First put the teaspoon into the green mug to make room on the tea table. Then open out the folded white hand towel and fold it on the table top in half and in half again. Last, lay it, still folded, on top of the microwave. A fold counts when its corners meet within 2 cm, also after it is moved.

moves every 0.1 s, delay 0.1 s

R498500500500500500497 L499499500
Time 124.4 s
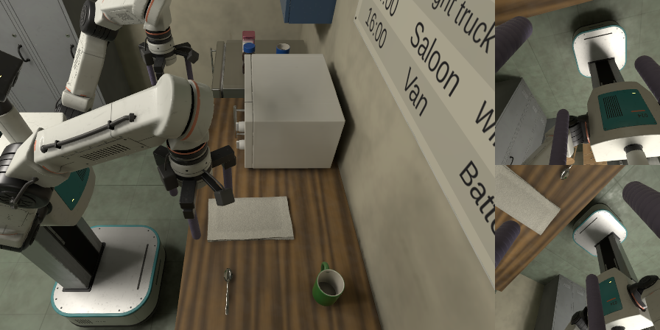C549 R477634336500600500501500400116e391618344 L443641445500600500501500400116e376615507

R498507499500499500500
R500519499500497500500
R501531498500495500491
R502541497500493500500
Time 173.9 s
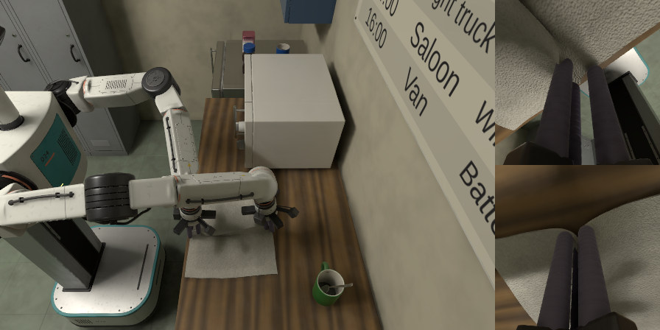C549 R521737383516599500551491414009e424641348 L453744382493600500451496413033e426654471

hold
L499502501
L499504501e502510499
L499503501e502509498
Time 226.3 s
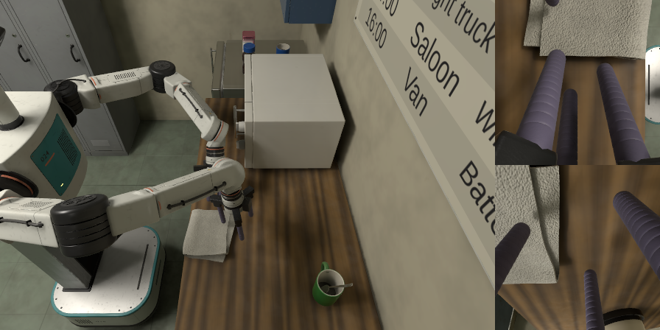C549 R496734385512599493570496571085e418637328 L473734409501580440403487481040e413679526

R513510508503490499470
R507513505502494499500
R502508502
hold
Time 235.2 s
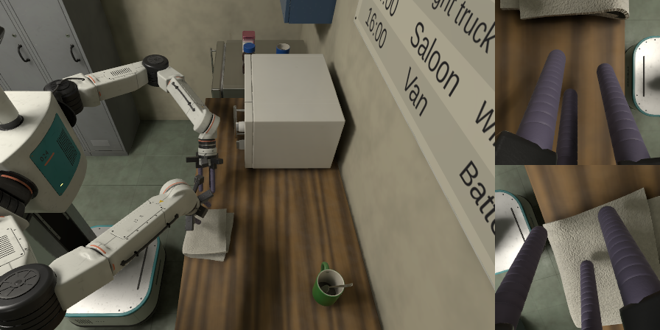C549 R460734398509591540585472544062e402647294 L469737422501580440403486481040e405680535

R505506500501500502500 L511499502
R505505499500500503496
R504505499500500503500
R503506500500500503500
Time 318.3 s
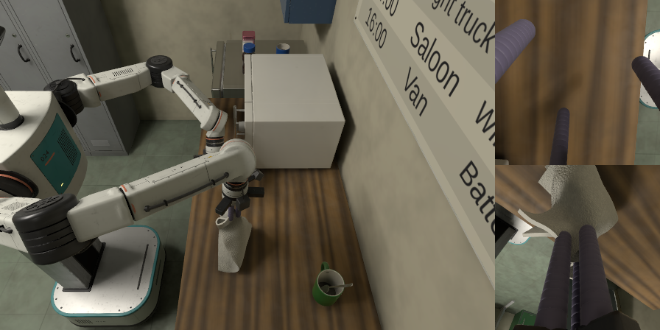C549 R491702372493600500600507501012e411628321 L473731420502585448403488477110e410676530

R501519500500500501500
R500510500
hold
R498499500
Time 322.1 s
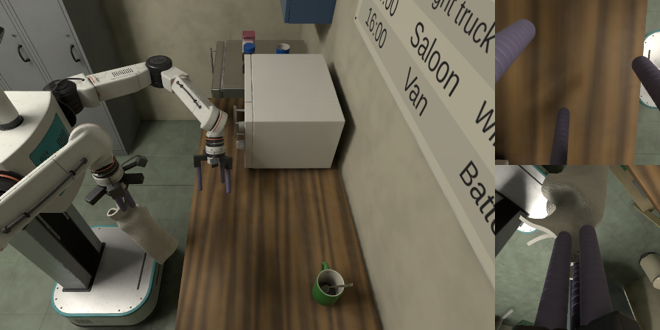C549 R416690371505600500600495501012e370623283 L473731420502585448403488477110e410676530

R500531500
R503530500
R513525500500500500500
R522519500500500501500
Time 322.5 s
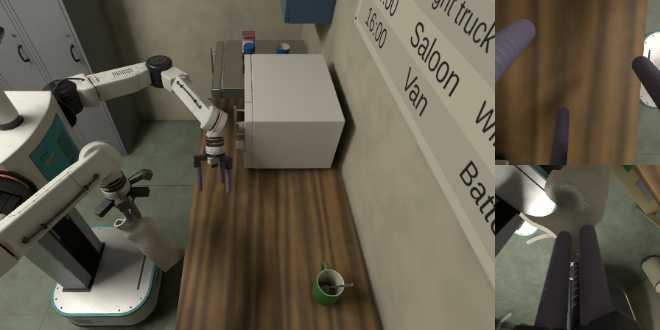C549 R419703371505600500600495501012e374627283 L473731420502585448403488477110e410676530

R530510501
R534503501500500500500
R535500501500500501500
R534500500
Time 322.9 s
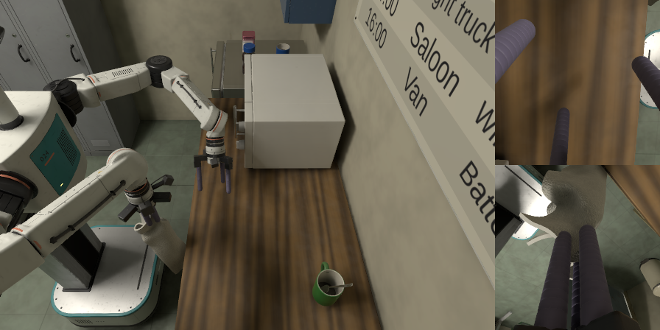C549 R434707371502600500600498501012e382626288 L473731420502585448403488477110e410676530

R535501500500500500500
R535500500500500500500
R534500501500500501500
R534500501500500501500
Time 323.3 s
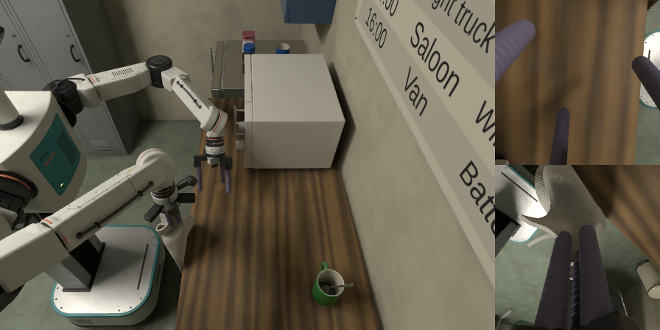C549 R450707371500600500600500501012e390625295 L473731420502585448403488477110e410676530

R534500500500500501500
R533500500500500502500
R532500500500500502500
R532500500500501502500
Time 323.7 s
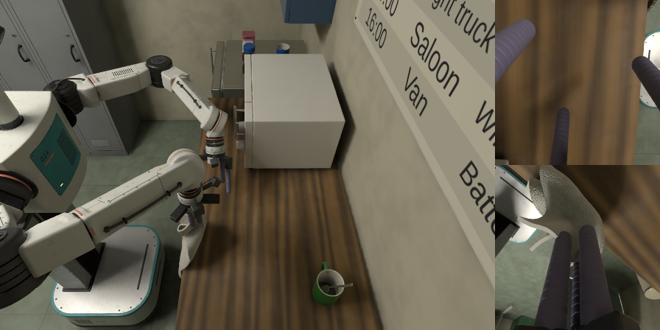C549 R465708371496600500600504501012e399626303 L473731420502585448403488477110e410676530

R532500500500501503500
R531500501500500503500
R531500501500500502500
R530500500500500502500
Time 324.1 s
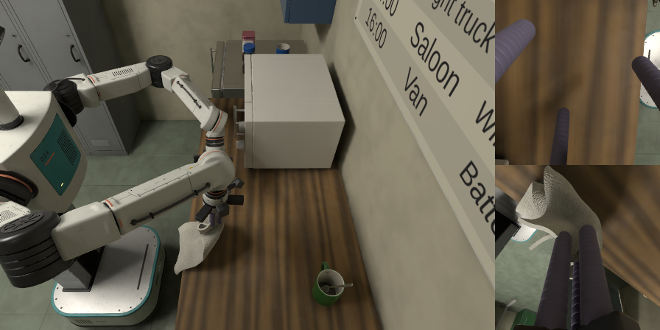C549 R480708372491600500600509501012e407628314 L473731420502585448403488477110e410676530

R529500500500500502500
R528500500500500501500
R527500500500500501500
R525499500500500501500
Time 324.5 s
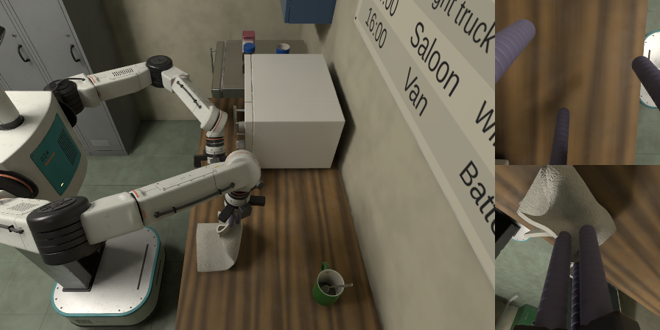C549 R493709372487599500599513501012e415632325 L473731420502585448403488477110e410676530

R523499500
R519499500499500500500
R510499500
R502499500500500500500
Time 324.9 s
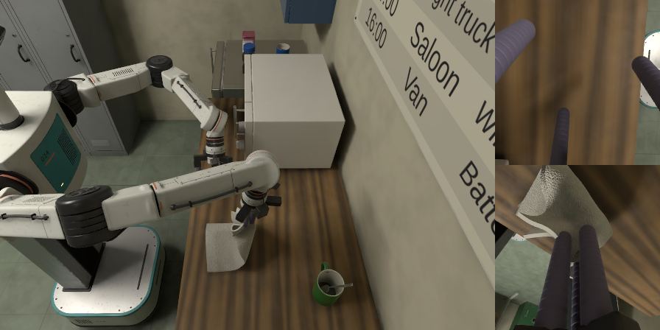C549 R502709372486599499599514501012e420636334 L473731420502585448403488477110e410676530

hold
hold
hold
hold
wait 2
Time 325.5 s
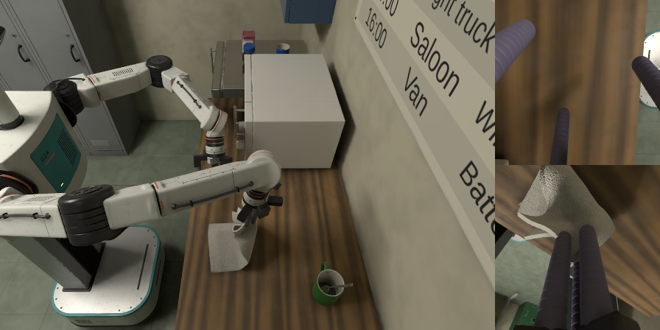C549 R502709372486599500599514501012e420636334 L473731420502585447403488477110e410676530

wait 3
R491505498500499496500
R484511498500498493500
R479512497500498492500
R478513498501498492500
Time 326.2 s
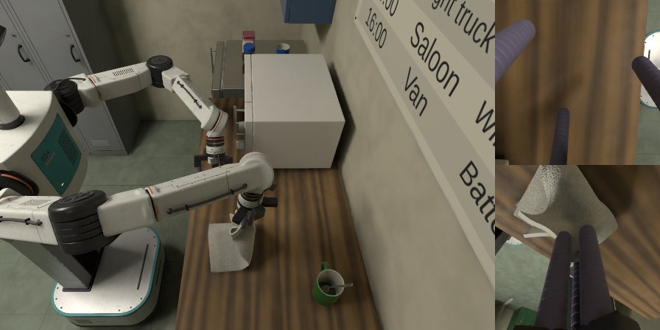C549 R498712371493600499600507503012e415633323 L473731420502585447403488477110e410676530

R479515498501499494500
R479516499500499496500
R480516499500499497500
R481515499500500498500
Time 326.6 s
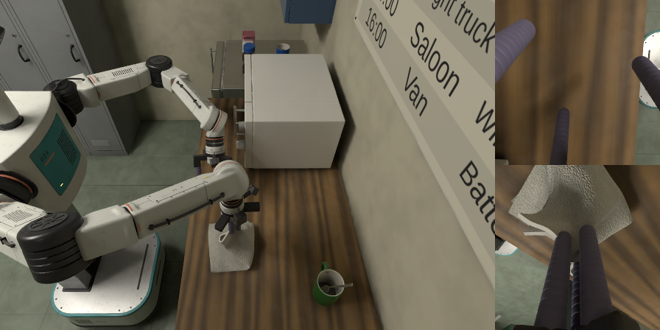C549 R488720371502600500600498505012e409634312 L473731420502585447403488477110e410676530

R482516498
R485517498
R487517499
R489515499
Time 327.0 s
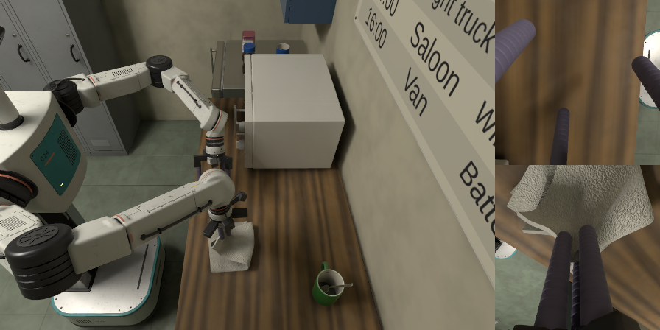C549 R482727370503600500600497504012e408636307 L473731420502585447403488477110e410676530

R493509499
hold
hold
hold
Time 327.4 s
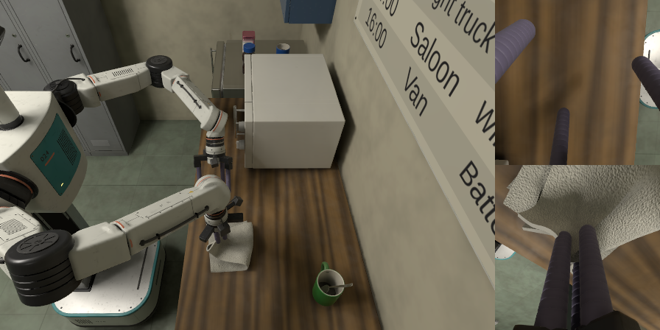C549 R480731370503600500600497504012e408637306 L473731420502585448403488477110e410676530

R505490501500500499500
R511482500
R514478500
R516478501
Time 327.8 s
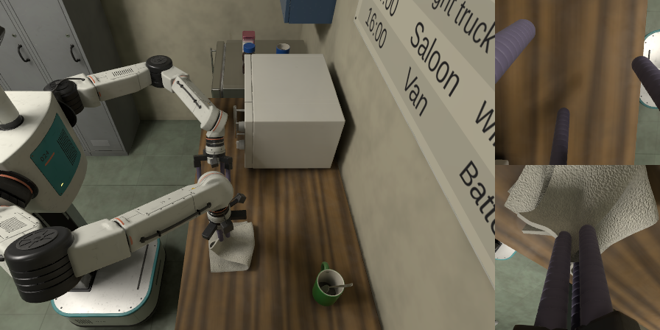C549 R484725370504600500600496504012e408635309 L473731420502585448403488477110e410676530

R519479501
R522482501
R524486501501499499500
R526490501
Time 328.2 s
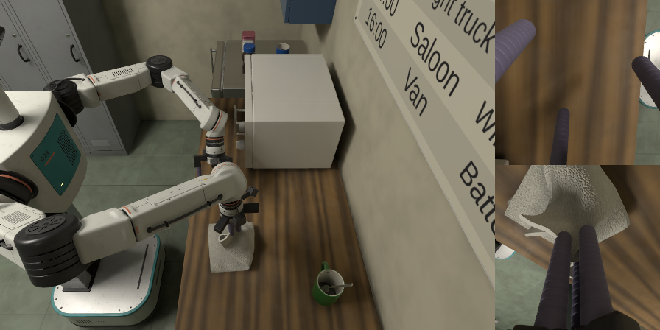C549 R494717370504600501600496505012e411634315 L473731420502585448403488477110e410676530

R527496501500500498500
R527501502500500497500
R526506502500500497500
R524510501500500497500
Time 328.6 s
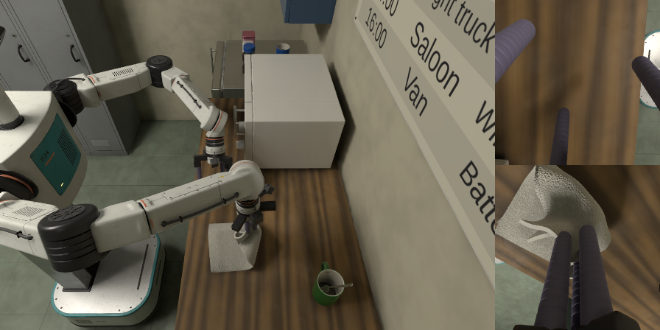C549 R507718371506600501600494505012e417638323 L473731420502585448403488477110e410676530

R521514501500500496500
R518515500
R515515500500500497500
R512513500
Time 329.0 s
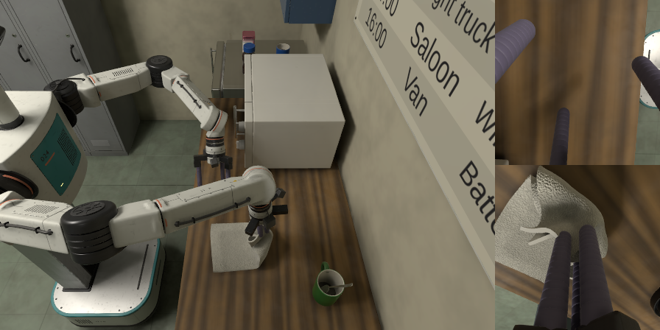C549 R515725371510600501599490505012e421644328 L473731420502585448403488477110e410676530

R507506500
R501501500500500499500
R498498500
hold
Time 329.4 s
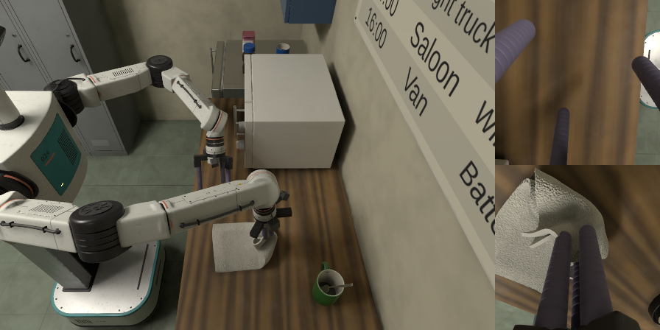C549 R517727371511599501599489505012e422646330 L473731420502585447403488477110e410676530

hold
hold
R490504499500499505500
R481509499499499511500
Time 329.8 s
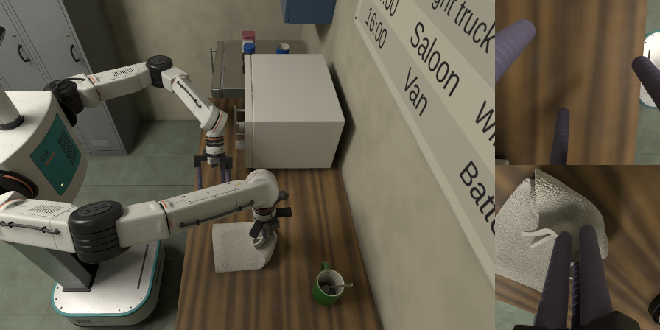C549 R516727371508600501600492505012e422646330 L473731420502585447403488477110e410676530

R478511499499499513500
R478510499499499513500
R478510499499499512500
R478509498499500511500
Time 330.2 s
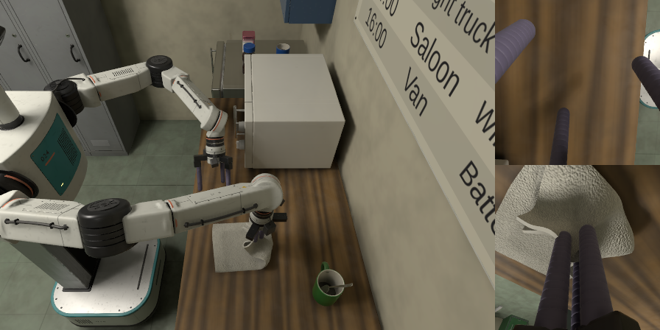C549 R507732371489599499599511506011e424649334 L473731420502585447403488477110e410676530

R479509498500500511500
R479508499500500511500
R479507499499500510500
R480506498499500509500
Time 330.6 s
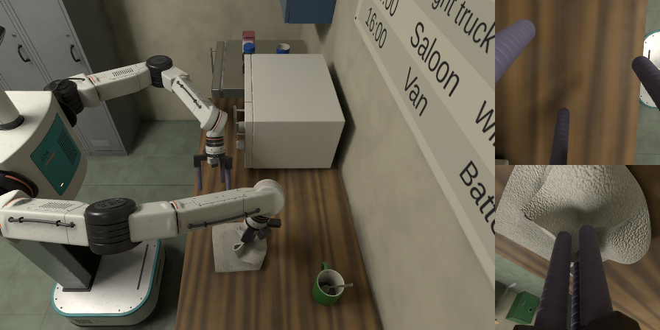C549 R498736370473596498596527506011e425652337 L473731420502585447403488477110e410676530

R481505498500500508500
R482504499500499507500
R482503498499499507500
R483503498499500506500
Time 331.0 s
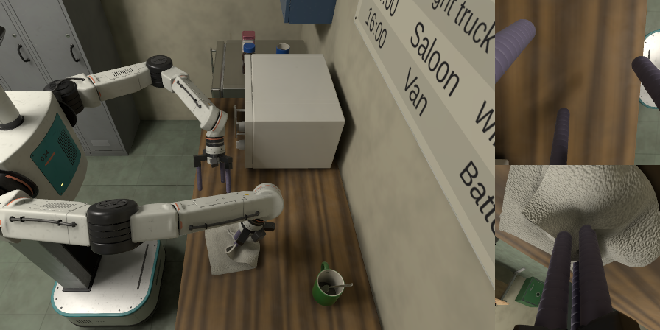C549 R491738370463593498593537506011e425652337 L473731420502585447403488477110e410676530

R485502499499500505500
R486502499499500504500
hold
R496501499500500501500
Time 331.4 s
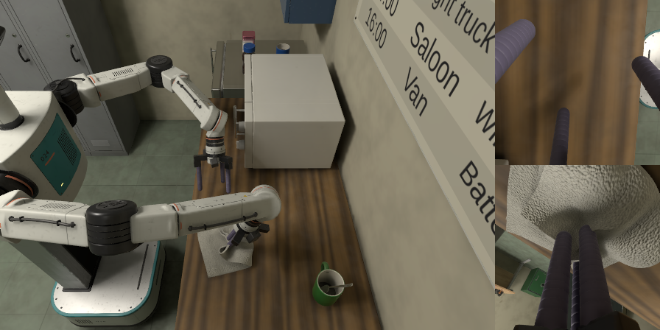C549 R487738370458591497591542506011e425652336 L473731420502585447403488477110e410676530

hold
hold
R497494498500498501500
R496488498500496502500
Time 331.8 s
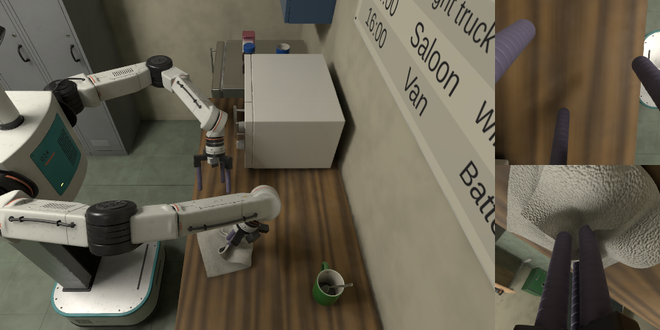C549 R486737369457590497590543507011e425652336 L473731420502585447403488477110e410676530

R493487497499495503500
R490489496499495502500
R488494496500495501500
R486498495500495501500
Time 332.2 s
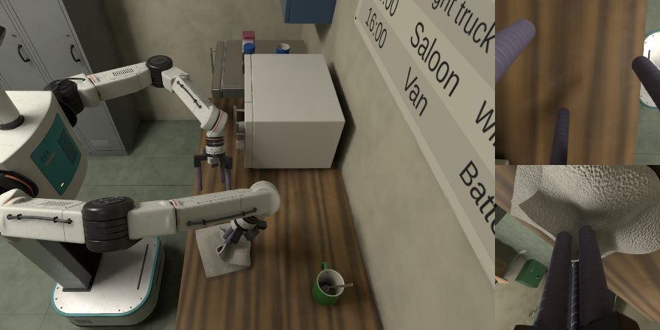C549 R483733368455589493588545513011e424648335 L473731420502585447403488477110e410676530

R486499495500495501500
R487500496500495501500
R487500496500495501500
R488499496500495501500e498494500
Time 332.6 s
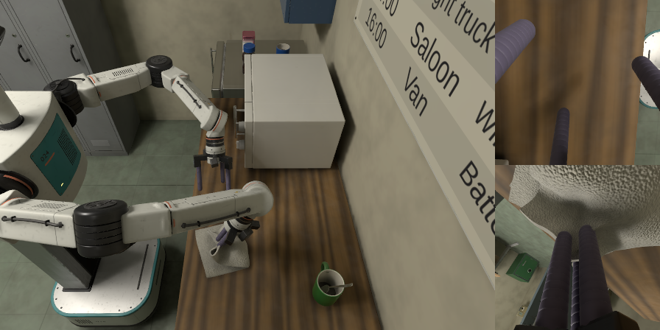C549 R477734366455589490586547520011e422645331 L473731420502585447403488477110e410676530

R492499497e500497503
hold
R499499500
hold
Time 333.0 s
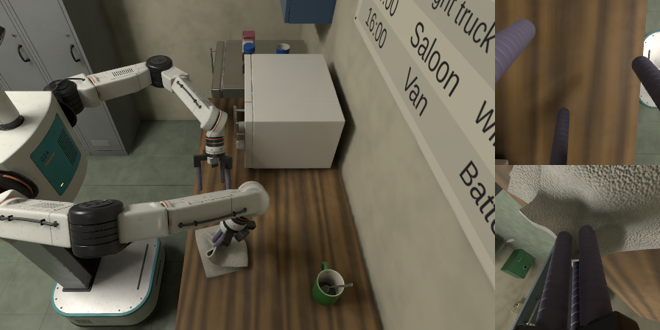C549 R476734365454588489585547522011e421644331 L473731420502585447403488477110e410676530

hold
R495501498500499499500
R492502496500498498500
R491502495501499498500
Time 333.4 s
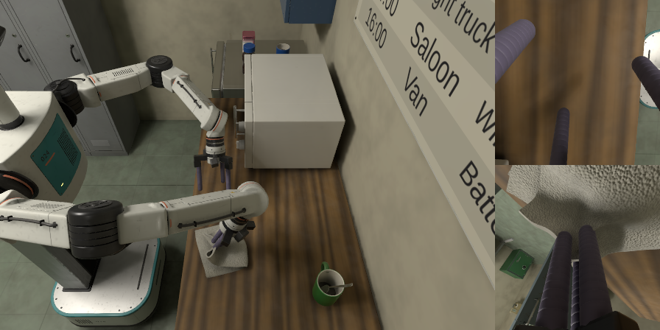C549 R474734365456589488586546523011e421643328 L473731420502585447403488477110e410676530

R492502496501499498500
R494501498
hold
hold
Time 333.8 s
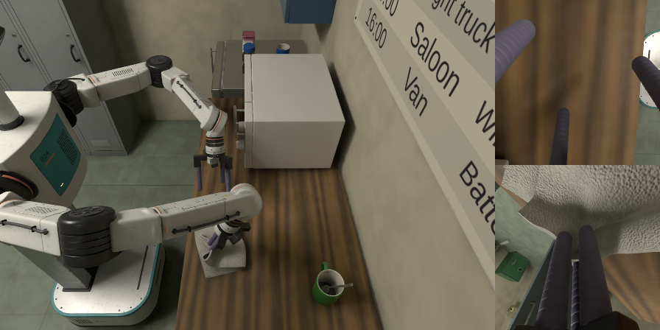C549 R472735364457590488586544524011e419642325 L473731420502585447403488477110e410676530

hold
hold
R497499499500500499513
R496498499500500499533
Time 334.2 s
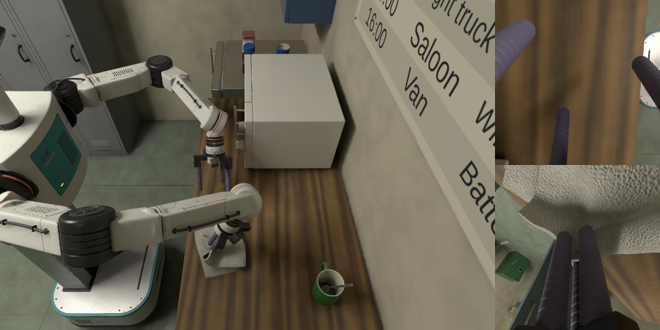C549 R472735364458590488587544524011e419642325 L473731420502585447403488477110e410676530

R496497499501500497500
R495498498502500494540
R493499498502500492500
R493499498502500490510
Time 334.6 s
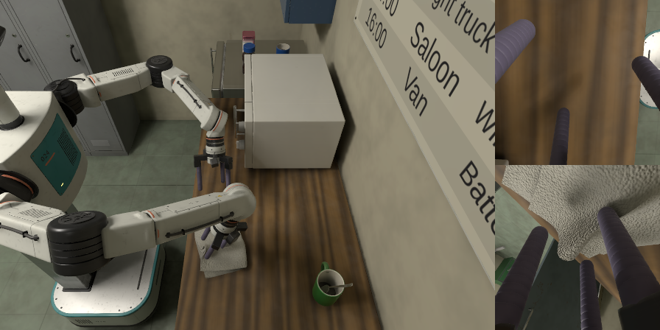C549 R470735363465593490590536525063e415640318 L473731420502585447403488477110e410676530

R493500498503500488500
R491502497504500487506
R490502497504500486500
R489501498504500486503
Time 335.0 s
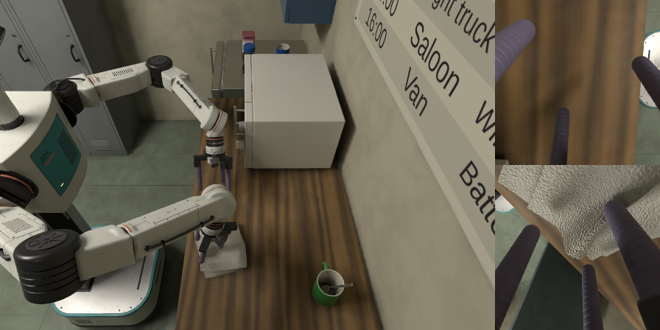C549 R467736362484599495595516526076e407638304 L473731420502585447403488477110e410676530

R490494499504500488500
R492486499503500491500
R495481499502500494500
R497482499
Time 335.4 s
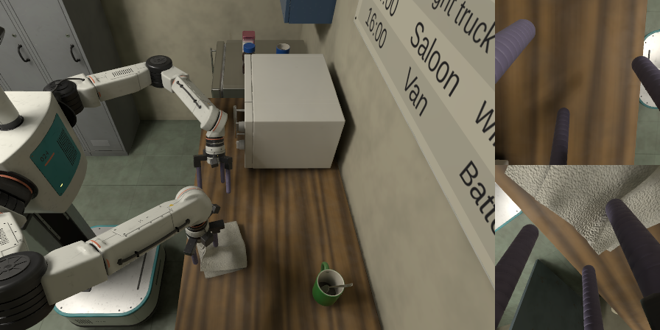C549 R464731361500600500596500527079e398637294 L473731420502585447403488477110e410676530

R498489500500500499500
hold
R499499500
hold
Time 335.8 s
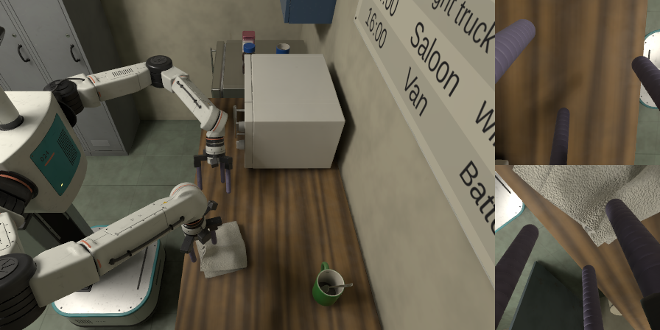C549 R464728361500600500596500527079e396636294 L473731420502585448403488477110e410676530

R500498501500500500481
R509496504
R518494507500500501460
R524494508
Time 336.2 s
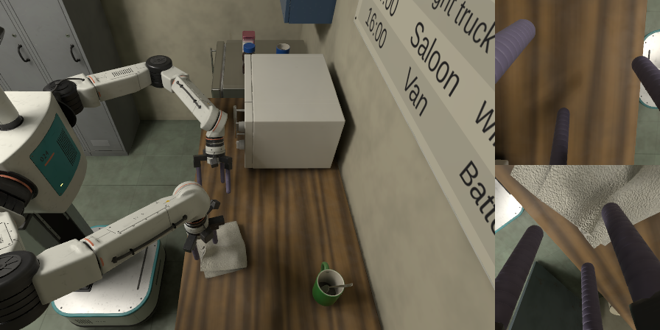C549 R468727362500600500596500527044e399636297 L473731420502585448403488477110e410676530

R525496508499500500480
R523503508
R522510507500500499486
R520514506
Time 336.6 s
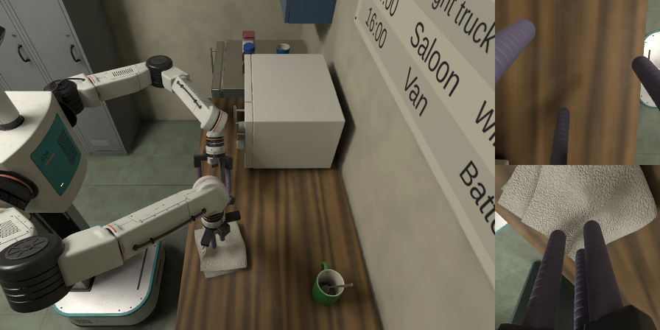C549 R479729366499600500596501527011e407637305 L473731420502585448403488477110e410676530

R517514505
R510514503
R504513501
R500512500
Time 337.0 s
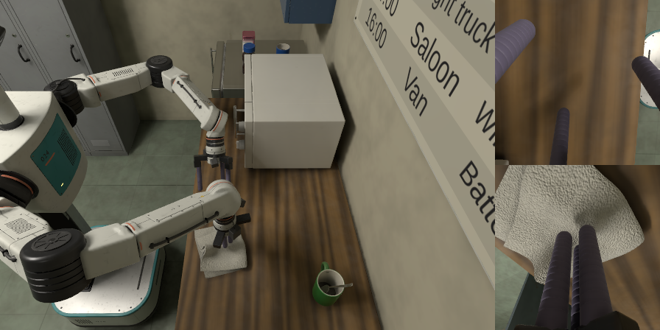C549 R485735367499600500596501527011e411641309 L473731420502585448403488477110e410676530

R498512500500500500503
R499511500500500500497
R499510500
R499506500500500499497
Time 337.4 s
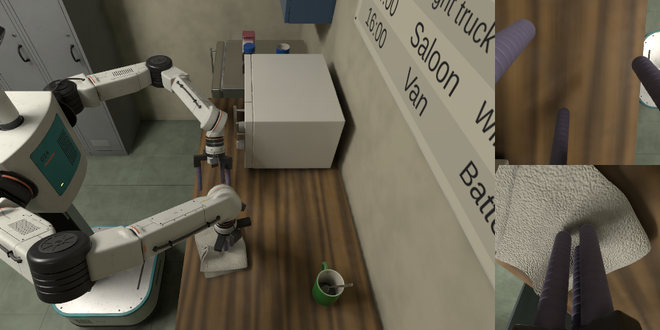C549 R484741367499600500596501527009e412644309 L473731420502585448403488477110e410676530

hold
R499499500500500500497
hold
hold
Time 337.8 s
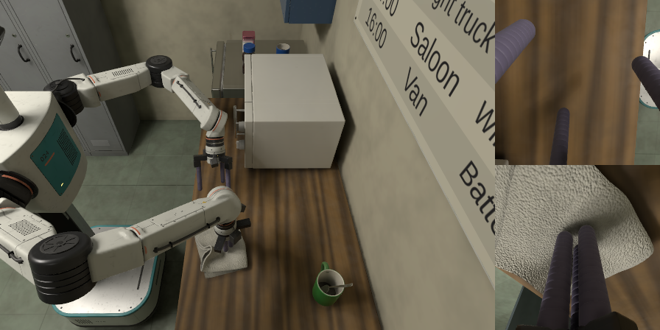C549 R484741367499600500596501527009e412644309 L473731420502585448403488477110e410676530

R499499500
R499499500500500500495
hold
hold
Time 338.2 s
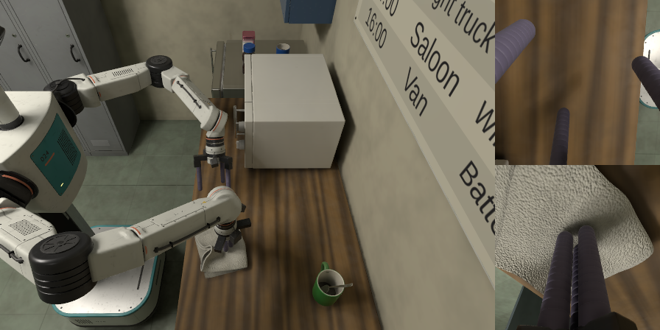C549 R485741367499600500596501527009e412644309 L473731420502585448403488477110e410676530

R498489499
R496480498
R491477496
R487480493
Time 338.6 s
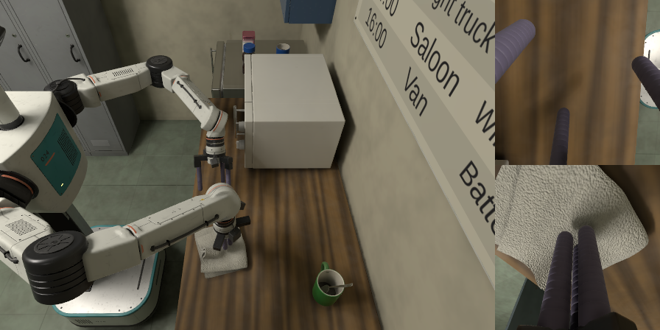C549 R483735366500600500596501527009e410640307 L473731420502585447403488477110e410676530

R485488491
R487497492
hold
hold
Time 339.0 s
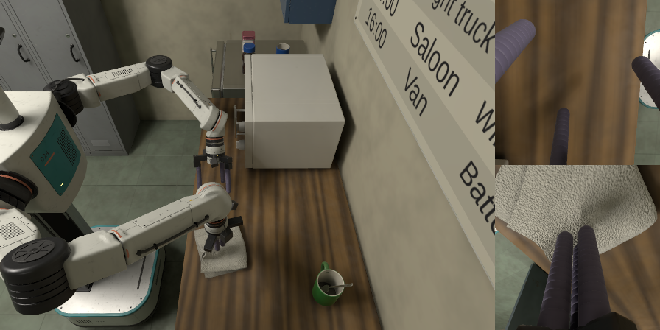C549 R478732363499600500596501527009e406639303 L473731420502585448403488477110e410676530

R499499501
R499499500500500500510
R496501498500500499506
R493504497
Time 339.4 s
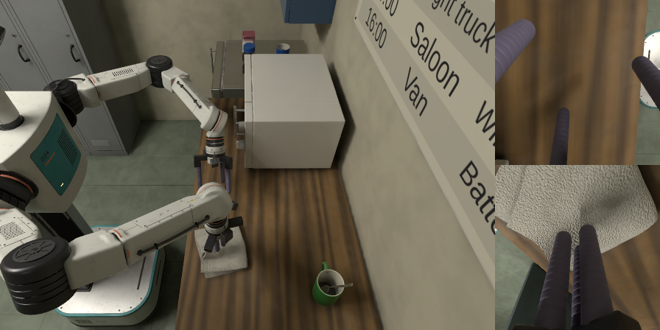C549 R478732363500600500596500527016e406639303 L473731420502585447403488477110e410676530

R494507497
R497509499
R498511500
R498511500
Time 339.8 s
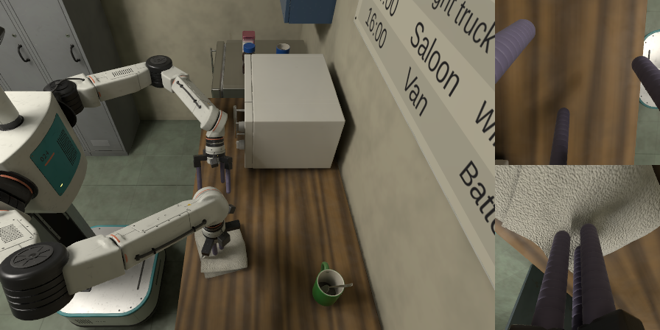C549 R477736362500600500596500527015e406641302 L473731420502585448403488477110e410676530

R498511500
R498510500
R499507500
hold
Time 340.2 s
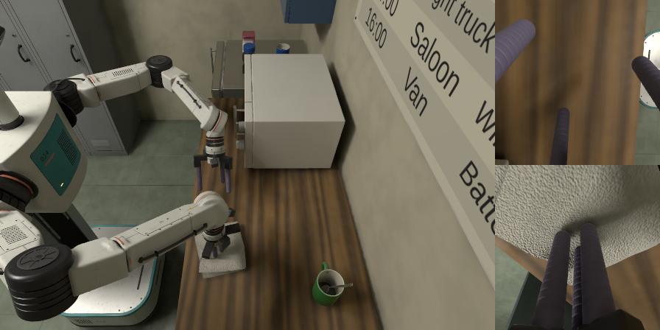C549 R477741362500600500596500527015e407642302 L473731420502585448403488477110e410676530

hold
R498491500
R498482500500500500507
R496477500500500501500
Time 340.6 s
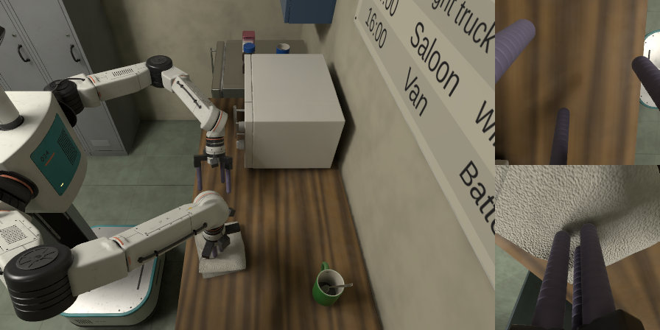C549 R476737362500600500596500527018e406641301 L473731420502585448403488477110e410676530

R493477499499501503526
R486480498498502507500
R481483497497502511524
R480486496497502512500
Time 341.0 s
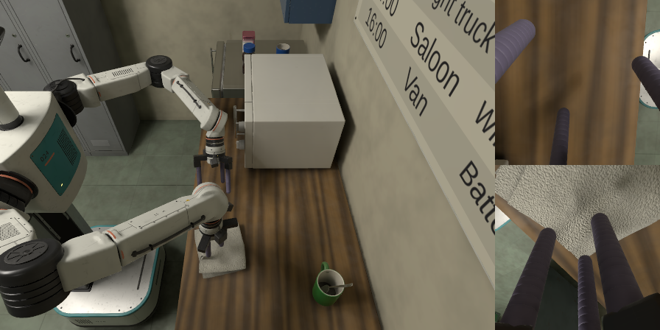C549 R471729361490599497596511525060e405636303 L473731420502585448403488477110e410676530

R482489497498501510500
R489494499499501506500
R496497500
hold
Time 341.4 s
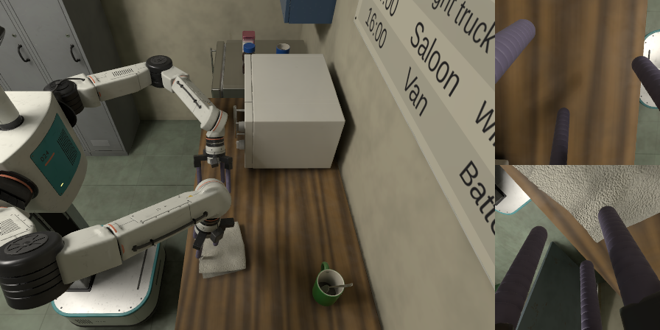C549 R466726360480598496595520523062e405634304 L473731420502585448403488477110e410676530

hold
R509503501499500501486 L493498491500495496492
R521508503499500502464 L487497481501491492483
R532512505499500502500 L484496476501489490500
